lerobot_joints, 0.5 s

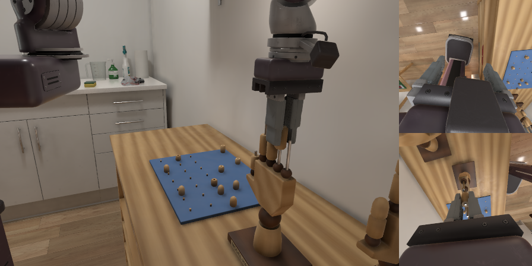R joints 116 45 12 79 0 44 -131, -151 -616 254, 1 1 -100, -25 97 1, 18. L joints -39 18 32 97 0 33 39, 346 -48 276, 0 0 -100, 0 -100 0, 94. Torso joints 839. Base. Camera -555 -450 394, 95 -7 -31, -8 -100 0
{"right_j1.pos": 116.3, "right_j2.pos": 45.4, "right_j3.pos": 11.8, "right_j4.pos": 79.1, "right_j5.pos": 0.1, "right_j6.pos": 44.4, "right_j7.pos": -130.7, "right_grip.pos": 19, "left_j1.pos": -39.3, "left_j2.pos": 18.4, "left_j3.pos": 31.5, "left_j4.pos": 97.2, "left_j5.pos": 0.1, "left_j6.pos": 32.7, "left_j7.pos": 39.3, "left_grip.pos": 100, "t1.pos": 838.7, "forward.pos": 0.0, "left.pos": 0.0, "turn_left.pos": 0.0}

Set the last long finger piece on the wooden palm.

{"right_j1.pos": 116.3, "right_j2.pos": 48.1, "right_j3.pos": 13.5, "right_j4.pos": 78.5, "right_j5.pos": 0.1, "right_j6.pos": 40.3, "right_j7.pos": -130.6, "right_grip.pos": 35, "left_j1.pos": -39.3, "left_j2.pos": 18.4, "left_j3.pos": 31.5, "left_j4.pos": 97.2, "left_j5.pos": 0.0, "left_j6.pos": 32.7, "left_j7.pos": 39.3, "left_grip.pos": 100, "t1.pos": 838.7, "forward.pos": 0.0, "left.pos": 0.0, "turn_left.pos": 0.0}
